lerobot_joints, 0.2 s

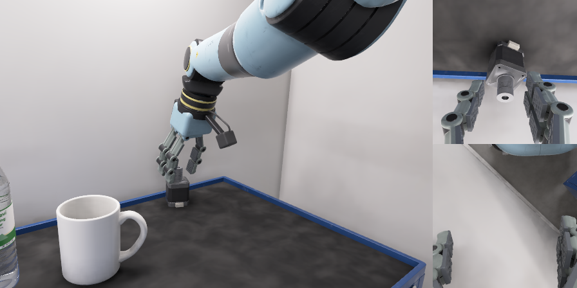R joints -9 -9 80 -9 -72 2, 289 -176 838, 0 0 -100, 0 100 0, 104. L joints 37 30 40 15 -64 25, 559 600 1028, 24 24 -94, -71 70 0, 47. Torso joints 733. Camera -109 482 1264, 97 7 -25, 8 -100 5
{"right_j1.pos": -8.9, "right_j2.pos": -8.7, "right_j3.pos": 80.3, "right_j4.pos": -9.1, "right_j5.pos": -71.6, "right_j6.pos": 1.6, "right_grip.pos": 100, "left_j1.pos": 37.1, "left_j2.pos": 30.0, "left_j3.pos": 39.9, "left_j4.pos": 15.4, "left_j5.pos": -63.6, "left_j6.pos": 25.1, "left_grip.pos": 45, "t1.pos": 732.8}

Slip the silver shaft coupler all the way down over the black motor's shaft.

{"right_j1.pos": -8.9, "right_j2.pos": -8.8, "right_j3.pos": 80.3, "right_j4.pos": -9.1, "right_j5.pos": -71.5, "right_j6.pos": 1.6, "right_grip.pos": 100, "left_j1.pos": 36.7, "left_j2.pos": 30.2, "left_j3.pos": 40.8, "left_j4.pos": 15.6, "left_j5.pos": -64.2, "left_j6.pos": 25.2, "left_grip.pos": 45, "t1.pos": 732.8}
